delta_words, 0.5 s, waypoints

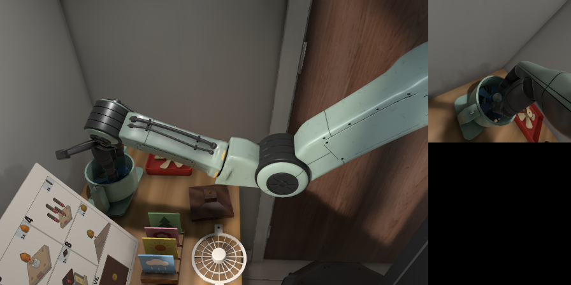R -275 589 584, -1 100 0, -42 0 91, 15, tips 20 32 149, 20 81 150, 8 52 90, -14 49 80. Base. Camera 1426, 0 65 76, 100 0 0

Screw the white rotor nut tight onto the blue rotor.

R left 1 down 1 ccw 37 close 1t500500500i499500500m500500500r500500500 B500500500
